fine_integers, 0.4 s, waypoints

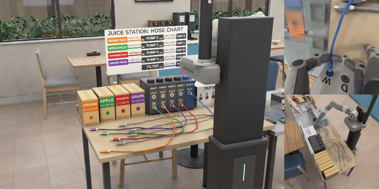R 581 -404 860, 7 -30 -95, -11 95 -31, 0, tips 0 -15 158, 30 99 174, 0 9 161, -30 97 175. Base. Camera -1181 764 1508, 92 -28 -29, -30 -96 -2
58098,-40432,85959,-1780,30466,-4788,49,0,-1471,15837,3034,9949,17423,0,908,16051,-3034,9748,17481,0,0,0

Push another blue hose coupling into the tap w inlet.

58439,-40302,86098,-1519,30731,-4864,0,0,-601,15315,3034,9610,17554,0,-540,15179,-3034,9563,17598,-2,0,0
